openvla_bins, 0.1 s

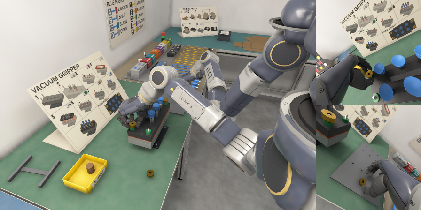R 124 -51 1044, -1 82 58, -95 -18 24, 37, tips 15 21 124, 24 73 125, 6 72 125, -10 41 66, -21 39 59. L -92 68 730, 0 82 57, 99 9 -12, 18, tips 15 -31 124, 24 -65 125, 6 -63 125, -10 -40 60, -20 -39 55. Base. Camera 1411, 0 -82 -57

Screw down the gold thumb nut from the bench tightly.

128 128 128 128 128 128 97 128 128 128 128 128 128 128 128 128 128 128 128 128 128 128 128 128 128 128 161 151 9 128 127 127 128 128 128 128 128 128 128 128 127 128 128 128 128 128 128
